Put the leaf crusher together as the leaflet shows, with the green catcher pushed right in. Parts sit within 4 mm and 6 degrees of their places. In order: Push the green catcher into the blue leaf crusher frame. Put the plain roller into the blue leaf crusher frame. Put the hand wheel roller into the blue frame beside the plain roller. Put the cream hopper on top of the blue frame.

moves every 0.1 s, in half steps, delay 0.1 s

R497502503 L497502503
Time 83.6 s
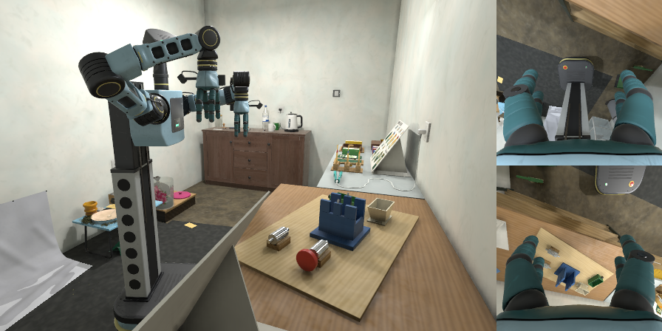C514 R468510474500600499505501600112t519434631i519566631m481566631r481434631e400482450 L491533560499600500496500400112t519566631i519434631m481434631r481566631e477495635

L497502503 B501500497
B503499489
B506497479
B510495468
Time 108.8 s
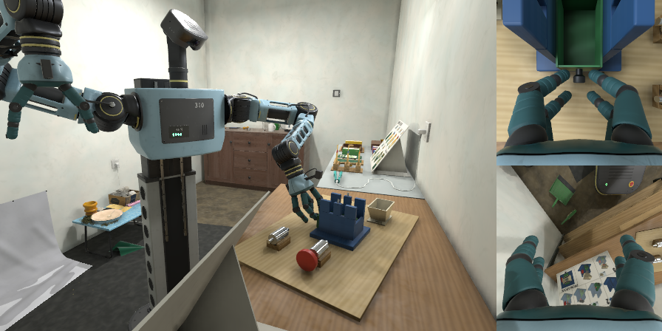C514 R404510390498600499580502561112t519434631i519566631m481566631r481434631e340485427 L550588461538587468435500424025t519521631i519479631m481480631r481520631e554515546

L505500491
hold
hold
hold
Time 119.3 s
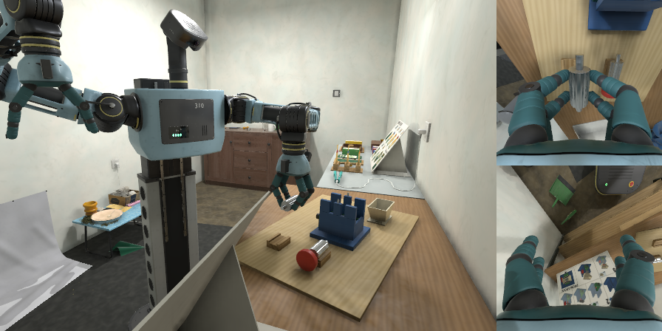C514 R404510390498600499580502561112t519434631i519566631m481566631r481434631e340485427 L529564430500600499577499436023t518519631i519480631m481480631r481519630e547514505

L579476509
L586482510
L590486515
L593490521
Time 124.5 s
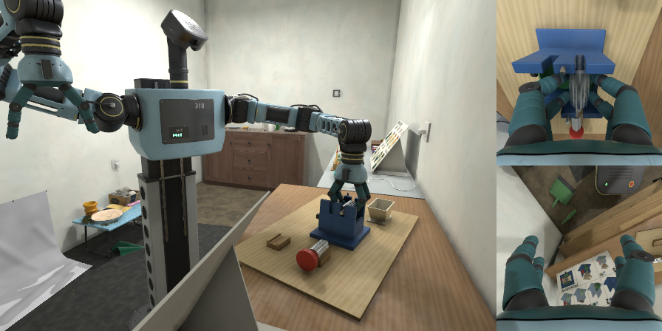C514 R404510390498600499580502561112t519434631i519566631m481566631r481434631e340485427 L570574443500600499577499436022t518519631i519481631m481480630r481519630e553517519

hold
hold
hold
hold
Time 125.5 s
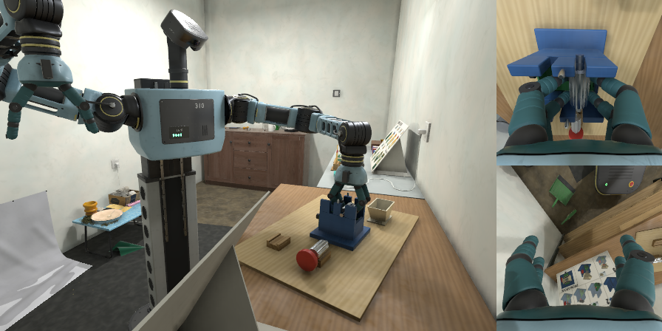C514 R404510390498600499580502561112t519434631i519566631m481566631r481434631e340485427 L570576443500600499577499436022t518519631i519481631m481480630r481519630e552517519

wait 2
Lt500489496i500516494m500516494r500483494
Lt500499500i500499500m500499500r500499500
Lt500502500i500498500m500498500r500502500
Lt500504500i500496500m500496500r500504500
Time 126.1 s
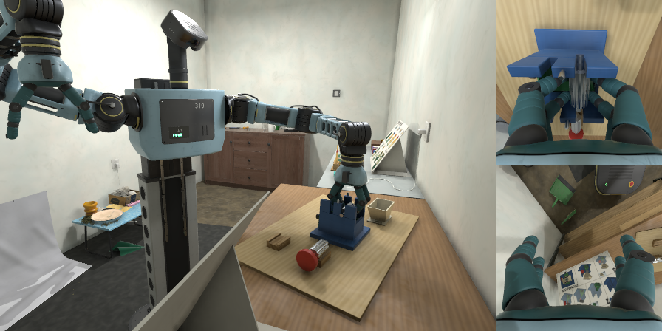C514 R404510390498600499580502561112t519434631i519566631m481566631r481434631e340485427 L570576443500600499577499436024t518520631i519480631m481480631r481520631e553517519

L496500501t500509500i500491500m500491500r500509500
L496500501t500509500i500491500r500510500
Lt500506500m500494500r500507500
Lt500502500i500497500r500502500
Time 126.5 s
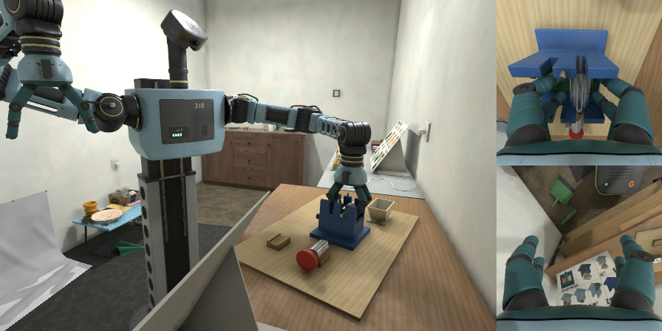C514 R404510390498600499579502561112t519434631i519566631m481566631r481434631e340485427 L570576444500600499577499436042t518530631i519472631m481471631r481529631e552518519

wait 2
L496486501t500503500i500496500m500496500r500503500
L496474501
L496454500
L495442498
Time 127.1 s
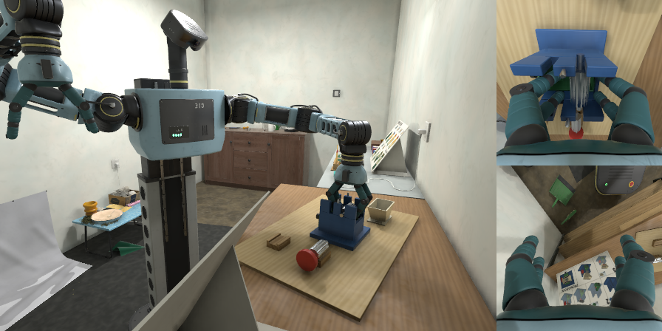C514 R404510390498600499580502561112t519434631i519566631m481566631r481434631e340485427 L570575443500600499577499436047t518532631i519469631m481469631r481531631e553517519

L491428495
L487424488
L476436477
L465458467
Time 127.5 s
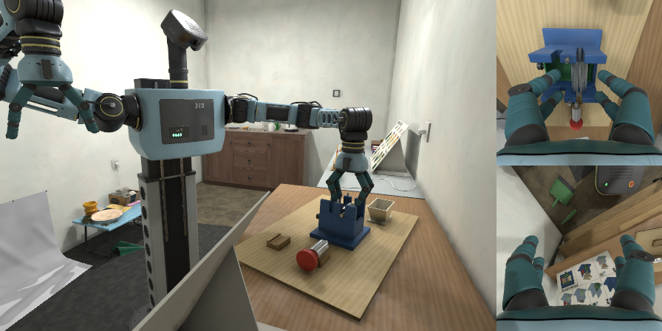C514 R404510390498600499580502561112t519434631i519566631m481566631r481434631e340485427 L570565443500600499577499436051t518533631i519466631m481467631r481533631e553513518

R490504502 L453480454
L444498447
L439506439
L435510436
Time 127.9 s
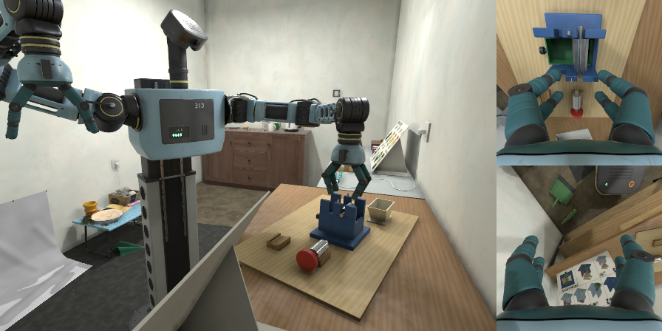C514 R403510390498600499580502561112t519434631i519566631m481566631r481434631e340485427 L564560436500600499577499436051t518533631i519466631m481467631r481533631e551512512

L438512437
L442516442
L445522444
L448530446
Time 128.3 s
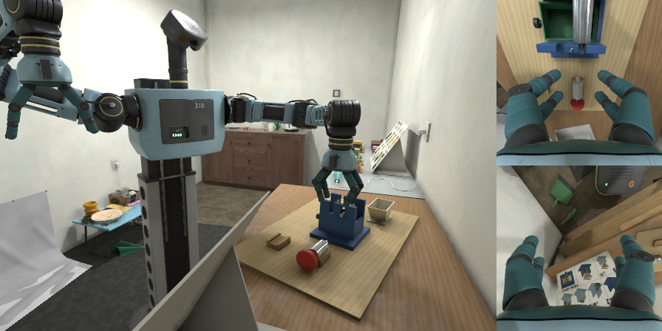C514 R403510390498600499580502561112t519434631i519566631m481566631r481434631e340485427 L556561427500600499577500436051t518533631i519466631m481467631r481533631e547512503

L448538446
L449544447
L452546455
L459544463
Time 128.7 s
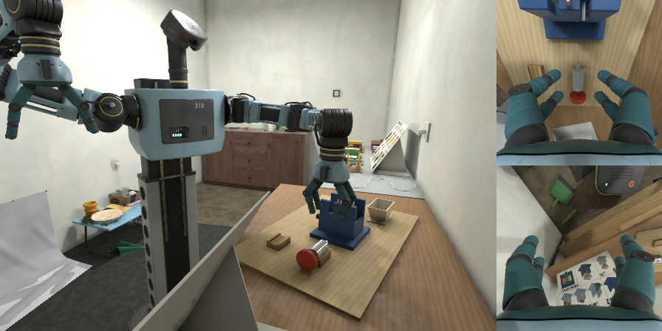C514 R403510390498600499580502561112t519434631i519566631m481566631r481434631e340485427 L548566419499600499577500436051t518533631i519466631m481467631r481533631e541514494

L467538472
L475530480
L483520490
hold
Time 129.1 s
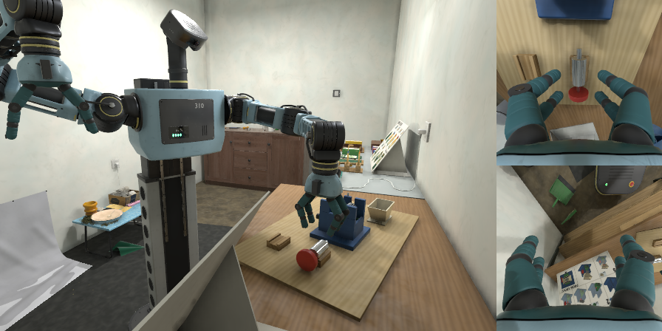C514 R403510390498600499580502561112t519434631i519566631m481566631r481434631e340485427 L542573412500600499577500436051t518533631i519466631m481467631r481533631e536517489

L494504500
hold
hold
L497506503
L497516503
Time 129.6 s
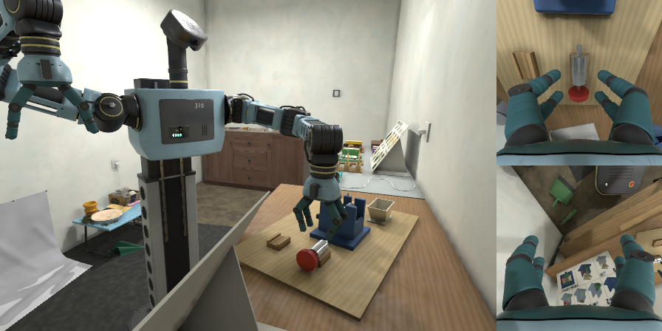C514 R403510390498600499580502561112t519434631i519566631m481566631r481434631e340485427 L541575411500600499577499436051t518533631i519466631m481467631r481533631e535517488

L497530503
L496540501
L497548503502502499500
L497552503
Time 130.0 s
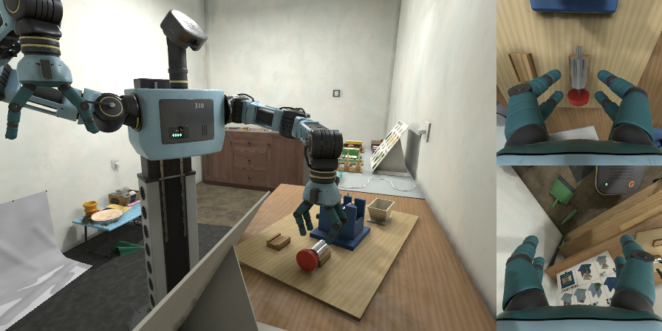C514 R403510390498600499580502561112t519434631i519566631m481566631r481434631e340485427 L542578411500600499577500436051t518533631i519466631m481467631r481533631e535519488

L498550505
L498542505
L498530505
L496522506
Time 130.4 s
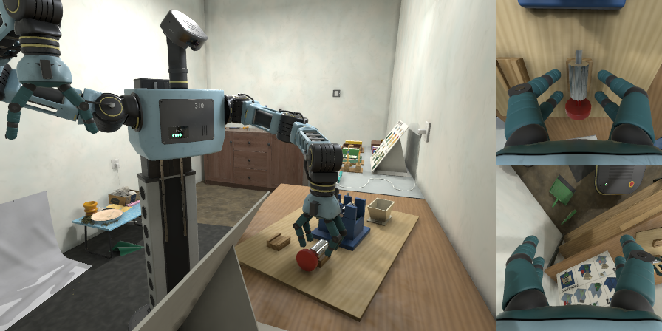C514 R403510390498600499580502561112t519434631i519566631m481566631r481434631e340485427 L542586411500600500577500436051t518533631i519466631m481467631r481533631e533522487

hold
hold
hold
hold
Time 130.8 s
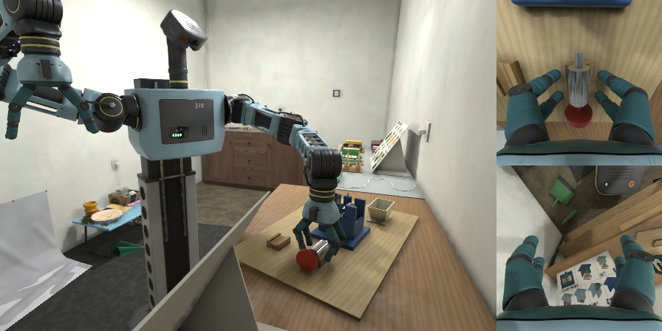C514 R403510390498600499580502561112t519434631i519566631m481566631r481434631e340485427 L542589411500600500577500436051t518533631i519466631m481467631r481533631e532523487

Lt500495500i500505500m500505500r500495500
hold
L496500506t500495500i500505500r500495500
Lt500495500i500505500m500505500r500495500
Lt500495500i500505500m500504500r500495500
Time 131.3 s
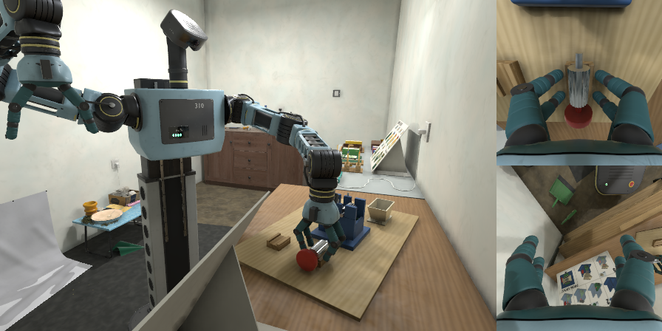C514 R403510390498600499580502561112t519434631i519566631m481566631r481434631e340485427 L542589411500600500577500436042t518529631i519470631m481470631r481529631e533523487

Lt500495500i500505500m500504500r500495500
L497498503t500495500i500505500m500504500r500495500
Lt500495500i500505500m500504500r500495500
Lt500495500i500505500m500504500r500495500
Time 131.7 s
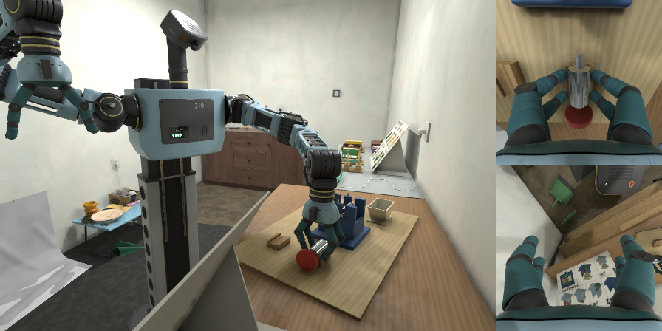C514 R403510390498600499580502561112t519434631i519566631m481566631r481434631e340485427 L542589412500600500577500436032t518524631i519476631m481475631r481524631e533523488

Lt500495500i500505500m500504500r500495500
Lt500499500i500500499m500504500r500495500
Lt500495498i500508498m500507498r500493498
Lt500486495i500521492m500520493r500480492
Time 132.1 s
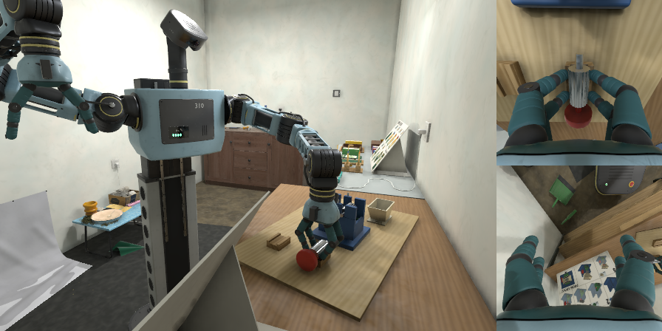C514 R403510390498600499580502561112t519434631i519566631m481566631r481434631e340485427 L542589412500600500577500436027t518521632i519478632m481477631r481521631e533523487

Lt500478490i500533484m500531485r500468484
Lt500477489i500535482m500533483r500466482
R493502503 Lr500467482
hold
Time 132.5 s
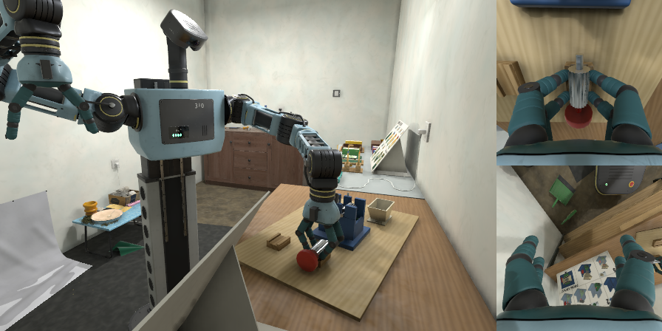C514 R403510390498600499580502561112t519434631i519566631m481566631r481434631e340485427 L542589412500600500577500436023t518519631i519480631m481480630r481519631e533523487

hold
L493488505
L494476507
L494454507
L494430507497500497500
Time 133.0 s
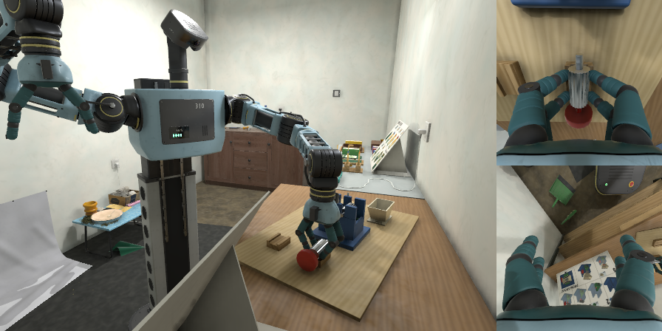C514 R404511390498600499580502561112t519434631i519566631m481566631r481434631e340485427 L542589412500600500577500436023t518519630i519480631m481480630r481519631e533523488

L493420509492500490500
L494412513485500484500
L495412524479502480500
L496414534476502477500
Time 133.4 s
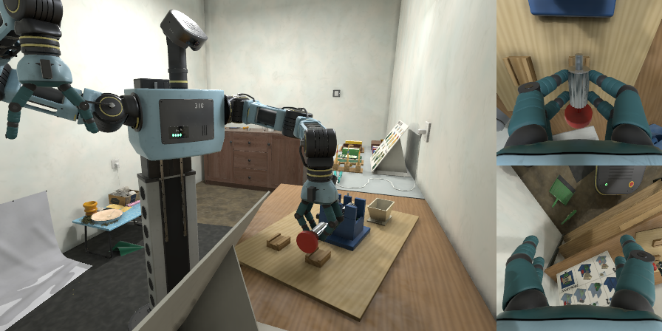C514 R403510390499600499580502561112t519434631i519566631m481566631r481434631e340485427 L542576413506600495576492436022t518519630i519480631m481480630r481519631e538518491

L499428541475502476500
L503442544477500475500
L509454548476500473500e539480570
L515462554475500471500
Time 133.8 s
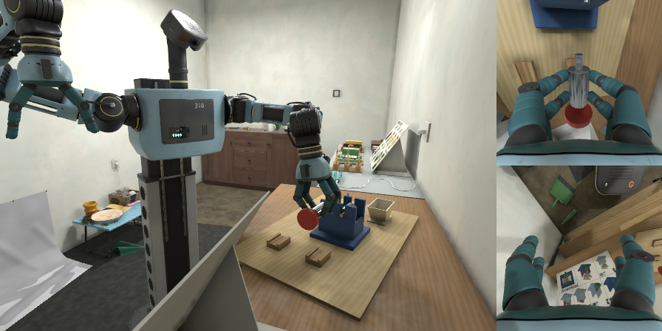C514 R404510391499600499580502561112t519434631i519566631m481566631r481434631e340485427 L542566418517597483574476437022t518519630i519480631m481480630r481519631e546514502

L522468560475500471500t500479491
L529472566475500471500
L532480569475500471500
L535486570477500470500
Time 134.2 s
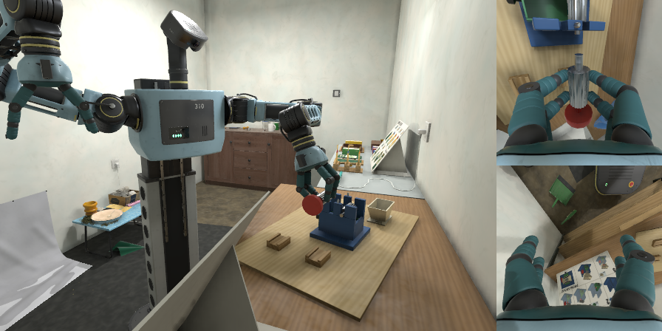C514 R403510390499600499580502561112t519434631i519566631m481566631r481434631e340485427 L547560426532590470569456442022t518518630i519480631m481480630r481519630e552511515

L537494569478500472500
L538500569479500474500
L542504567479500476500
L543506564481500475500
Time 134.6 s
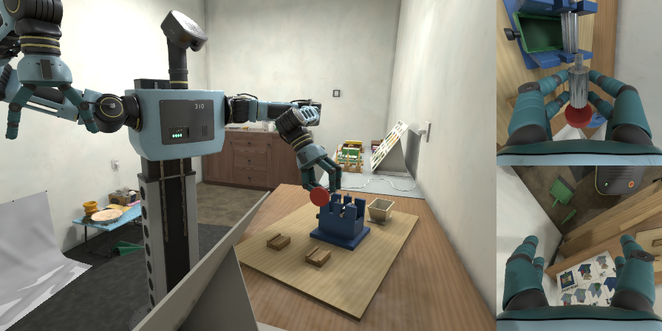C514 R403510390499600499580501561112t519434631i519566631m481566631r481434631e340485427 L553559436545579459561439449022t518518630i519480631m481480630r481519630e555512530

L542510561482500477500
L536510552485500480500
L527510541488500486500
L519508531491500489500e493498542
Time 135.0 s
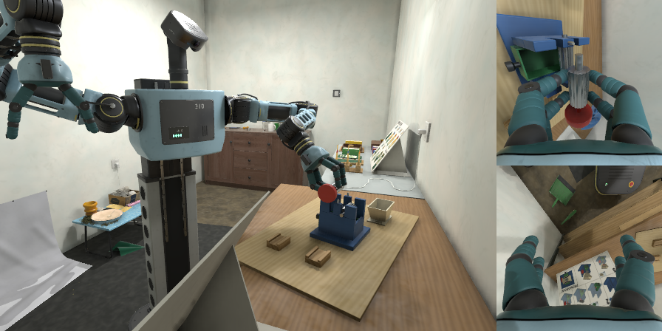C514 R404510391499600499580502561112t519434631i519566631m481566631r481434631e340485427 L561560446554569451552427456022t518518630i519480631m481479630r481519630e555514544

L512506519
L504502511
hold
hold
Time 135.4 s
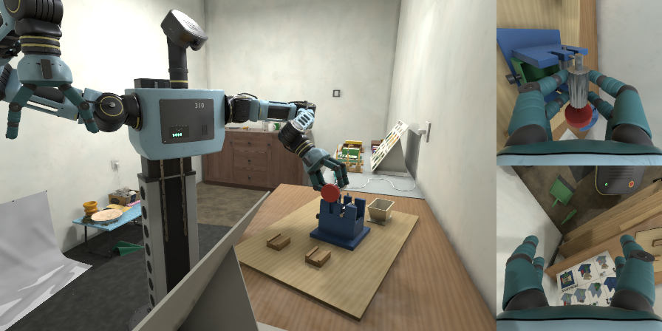C514 R404510390499600499580502561112t519434631i519566631m481566631r481434631e340485427 L564561449557564448549423459022t518518630i519480631m481479630r481519630e554513549

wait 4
L497500499
hold
hold
Lt500480492i500534482m500533483
hold
hold
L496500501
L496504500498502501500
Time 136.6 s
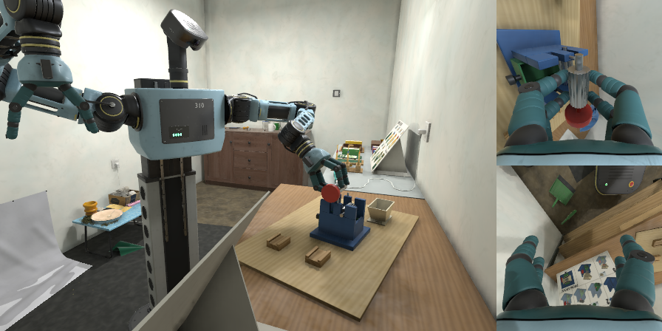C514 R404510390498600499580502561112t519434631i519566631m481566631r481434631e340485427 L564561449557564449549423459022t518518630i519480631m481480630r481519630e554513550

L496508500
L496512500498504501500
L496514500498502501500
L496516501
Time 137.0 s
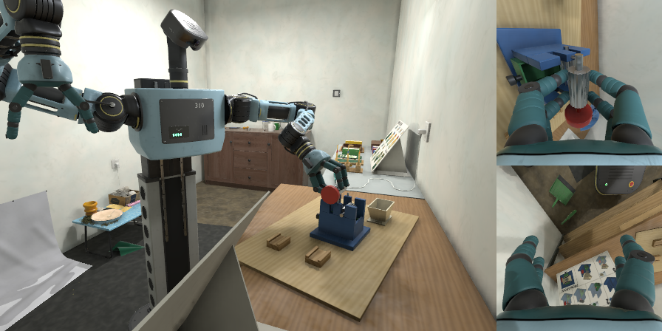C514 R404510390498600499580502561112t519434631i519566631m481566631r481434631e340485427 L564562449556564448548423459022t518518630i519480631m481480630r481519630e554514550

L496516500
L496516500
L496514500
L496512501
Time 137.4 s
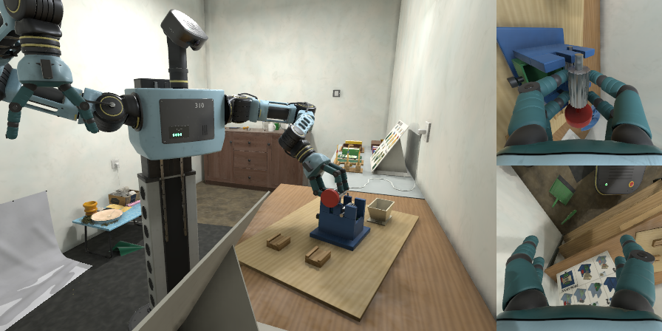C514 R404510390498600499580502561112t519434631i519566631m481566631r481434631e340485427 L564565449556564447549423459022t518518630i519480631m481480630r481519630e554515550

L496510501
hold
L496504500
hold
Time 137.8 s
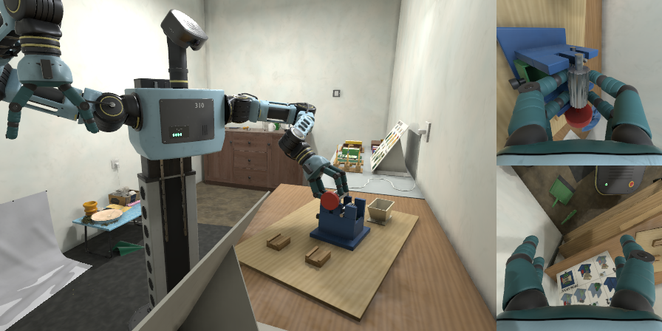C514 R404510390498600499580502561112t519434631i519566631m481566631r481434631e340485427 L564567449556564447549423459022t518518630i519480631m481480630r481519630e554515550

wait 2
L496500501
L494502502
L494506502
L494510500
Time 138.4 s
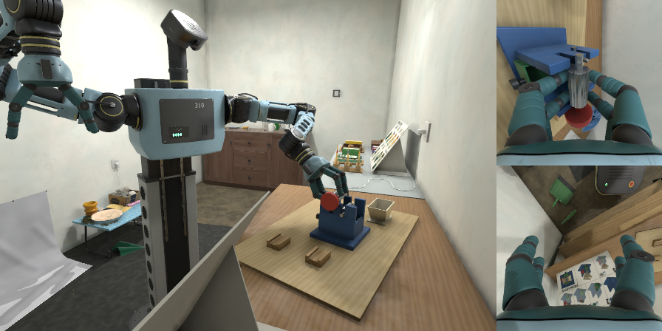C514 R404510390498600499580502561112t519434631i519566631m481566631r481434631e340485427 L564567449556564447549423459022t518518630i519480631m481480630r481519630e554515550

L496512500
L497514499
L498514501
L496514501
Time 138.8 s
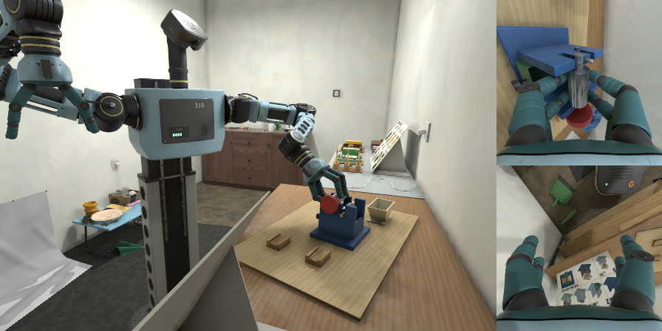C514 R404510390498600499580502561112t519434631i519566631m481566631r481434631e340485427 L564569449556564447549423459022t518518630i519480631m481480630r481519630e554516549

L496512501
L496512501
L496512501t500481493m500533482
L497512503
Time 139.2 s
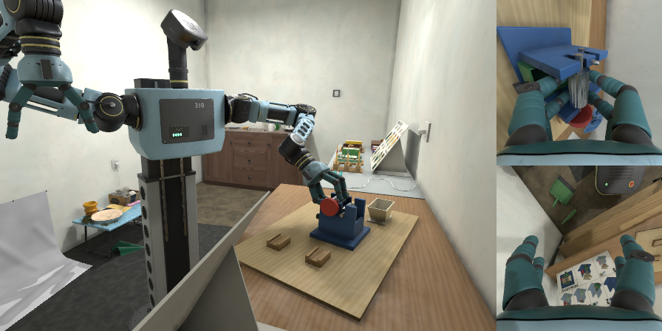C514 R404510390498600499580502561112t519434631i519566631m481566631r481434631e340485427 L564572449556564447549423459022t518518630i519480631m481480630r481519630e554517549

L497512503
L496514501
L496514501
L496516500
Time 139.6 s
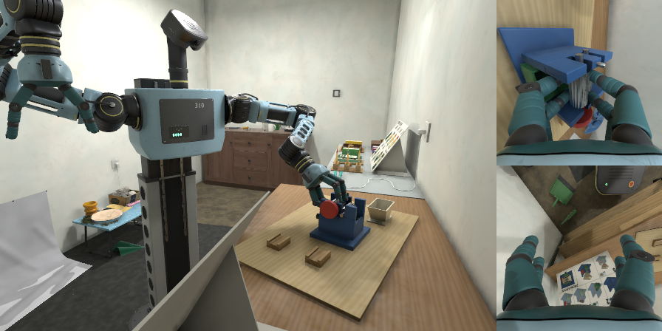C514 R404510390498600499580502561112t519434631i519566631m481566631r481434631e340485427 L564573449556564447548423459022t518519630i519480631m481480630r481519630e554518549

L496514500
L496512500
L496510501
L496508501
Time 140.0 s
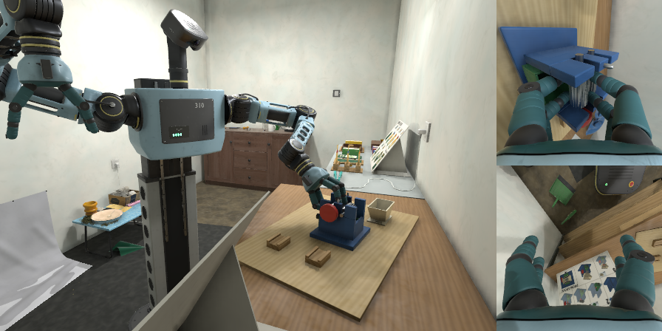C514 R404510390498600499580502561112t519434631i519566631m481566631r481434631e340485427 L564576449556564447549423459022t518519630i519480631m481480630r481519630e554518548

hold
hold
hold
L498504501t500490497i500518493m500518493r500482493
Lt500499500i500499500m500499500r500499500
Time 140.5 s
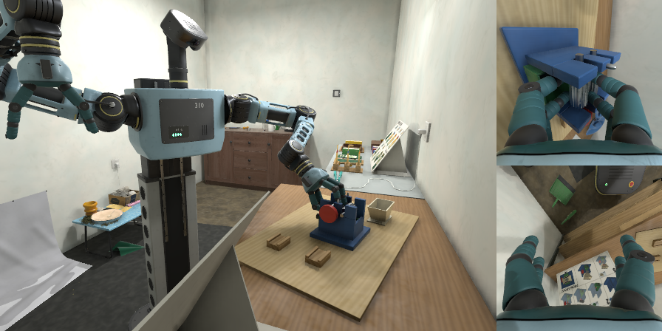C514 R403510390498600499580502561112t519434631i519566631m481566631r481434631e340485427 L564577449556563447548423459022t518519630i519480631m481480630r481519630e553519548

Lt500502500i500498500m500498500r500502500
Lt500504500i500496500m500496500r500504500
Lt500504500
hold
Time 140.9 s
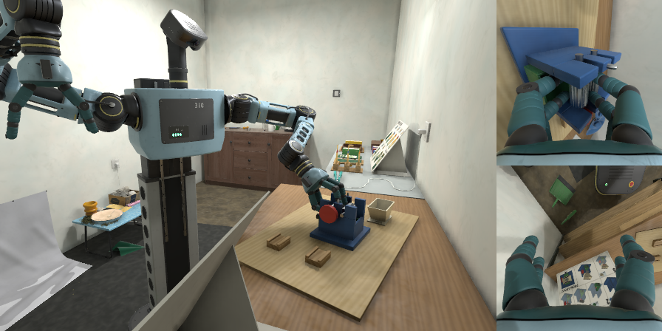C514 R403510391499600499580502561112t519434631i519566631m481566631r481434631e340485427 L564577449556563447548423459027t518521630i519477631m481477631r481522631e553519548

Lm500500499
Lt500502501m500501500
hold
Lt500502501
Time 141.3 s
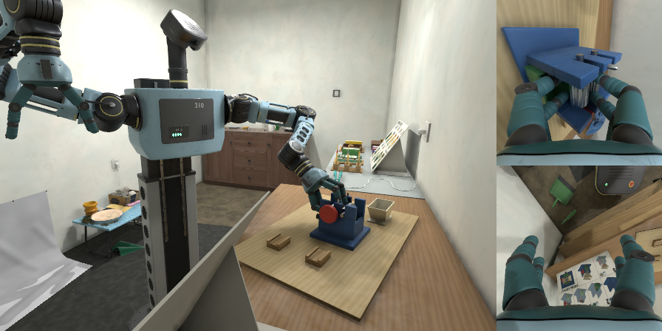C514 R403510391498600499580502561112t519434631i519566631m481566631r481434631e340485427 L564577449556563447548423459031t518523630i519476631m481476630r481523631e553519548

Lt500502500
hold
hold
L497500499
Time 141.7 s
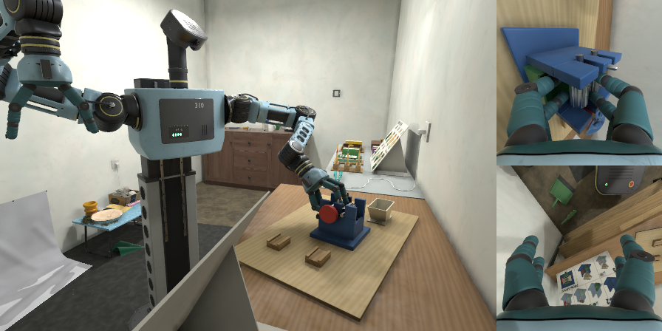C514 R403510390498600499580502561112t519434631i519566631m481566631r481434631e340485427 L564577449556563447548423459033t518525630i519476631m481476630r481523631e553519548

hold
Lt500499500
L494496502
L490492506
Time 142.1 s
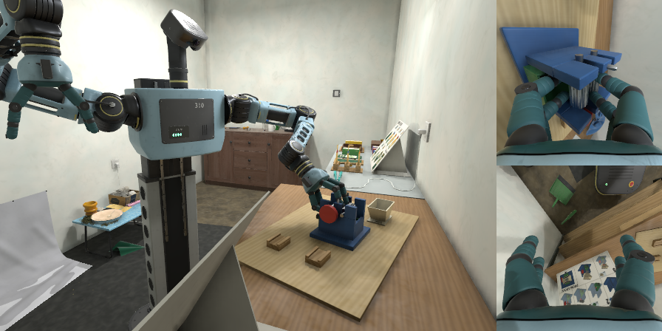C514 R403510390498600499580502561112t519434631i519566631m481566631r481434631e340485427 L564577449556564447549423459034t518525630i519476631m481476630r481523631e553519548

L485486510t500499500i500499500r500501500
L481480516m500499500r500502500
L478476520t500501500m500498500
L475472523i500499500
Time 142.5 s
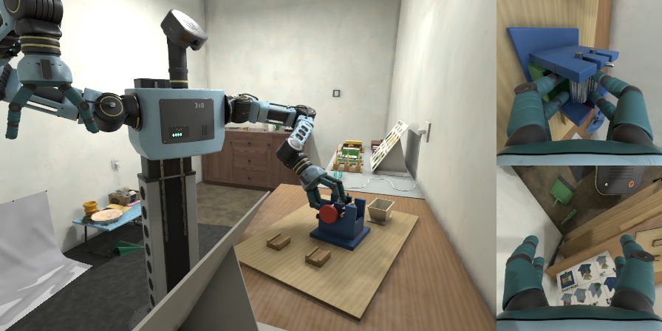C514 R403510390498600499580502561112t519434631i519566631m481566631r481434631e340485427 L562575451556564447549423459033t518524630i519475631m481476630r481524631e553518549

L472470522t500501501r500501500
L472470522m500499501
L474474521
L478478520
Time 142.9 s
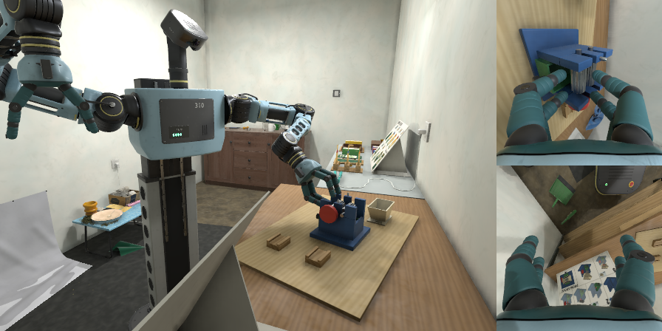C514 R403510390498600499580502561112t519434631i519566631m481566631r481434631e340485427 L558570454556564447549423459035t518526631i519474631m481474631r481526631e553517553

L481482516
L485488510
L488492507
L493496503
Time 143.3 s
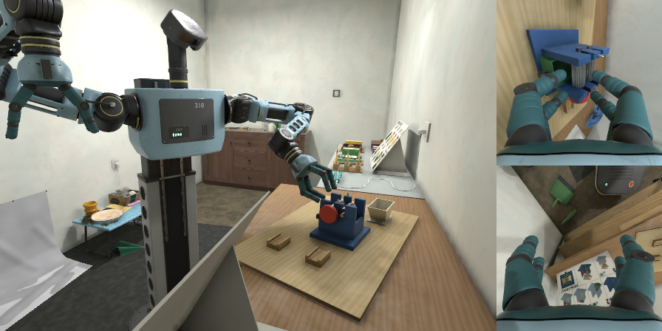C514 R403510390498600499580502561112t519434631i519566631m481566631r481434631e340485427 L556568457556564447549423459035t518526631i519474631m481474631r481526631e552516555

hold
hold
L499488509504500505500t500505500i500496500m500496500r500505500
L504474520510500509500t500516500i500484500m500484500r500516500
L511460532516498513500t500521500i500479500m500479500r500521500
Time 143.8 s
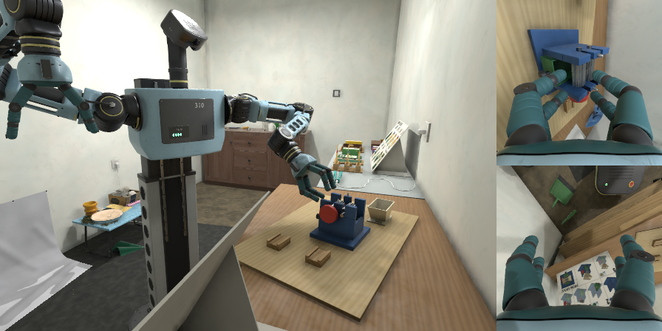C514 R403510390498600499580502561112t519434631i519566631m481566631r481434631e340485427 L556567457556564447549423458036t518526631i519474631m481473631r481526631e552516555

L519454542520496518500
L528460549524496523500
L540470551526496526500
L554482547526498528500
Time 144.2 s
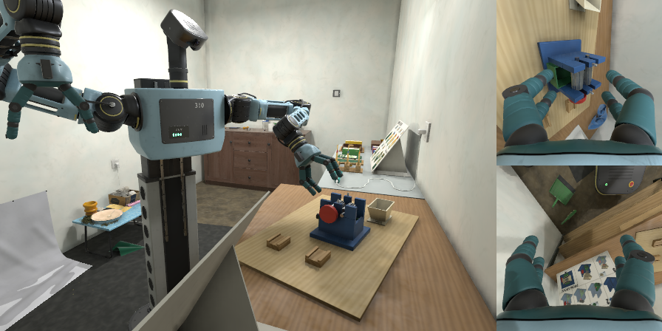C514 R403510391499600499580502561112t519434631i519566631m481566631r481434631e340485427 L558561463551573455556432452075t518546631i519455631m481454632r481545631e551512561

L567492542525498529500
L580498537524500527500
L589504533522500528500
L596508528522500528500
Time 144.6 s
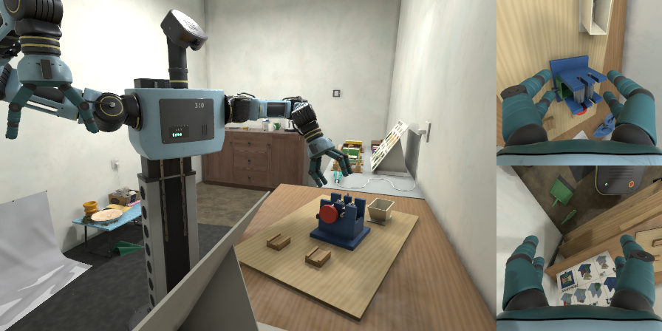C514 R403510390499600499580502561112t519434631i519566631m481566631r481434631e340485427 L568559470539586466565449444078t518547631i519453631m481453631r481547631e549509565

L599510525522500528500e518496460
L601514520524500527500
L600514518523500525500
L597518515523498525500
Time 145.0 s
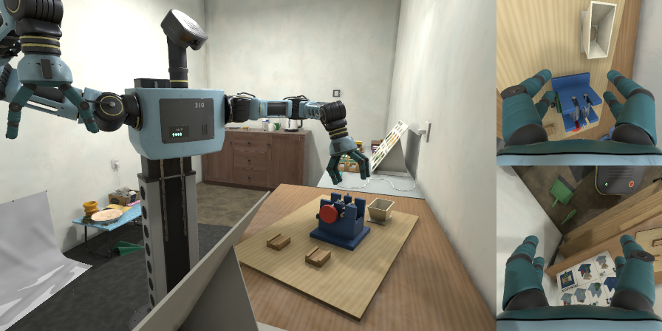C514 R404510390499600499580502561112t519434631i519566631m481566631r481434631e340485427 L582561474526593476571464439078t518547631i519453631m481453631r481547631e551509561

L593518510521498524500
L588526505520500522500
L582536501518500519500
L568546498516500517500
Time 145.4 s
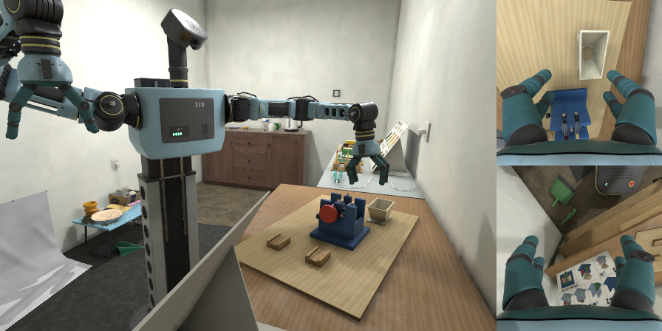C514 R404510390499600499580502561112t519434631i519566631m481566631r481434631e340485427 L597563476512599488575483436078t518547631i519453631m481453631r481547631e554509549

L555552497514500514500
L536546498510500509500
L523536499509500505500
hold
